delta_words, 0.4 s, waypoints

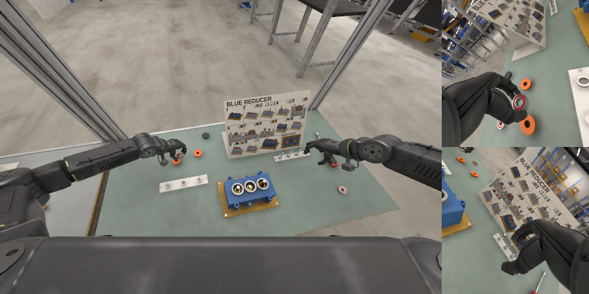R 369 509 295, -1 100 0, -51 0 86, 49, tips 12 8 104, 20 70 106, 5 70 105, -8 33 55, -18 33 50. L -194 598 357, -1 100 1, -64 0 -77, 29, tips 13 -18 104, 20 -60 105, 5 -59 105, -8 -37 47, -18 -35 43. Base. Head 0 56. Camera 1550, 0 83 56, 100 0 0

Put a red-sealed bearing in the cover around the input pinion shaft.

R right 0 tipaway 0 close 1t500500500i500500500m500500500r500500500l500500499 L right 141 up 41 near 90 cw 21 close 14t501489498i499506499m500504498r500500500l500500500 B500500500 E499500
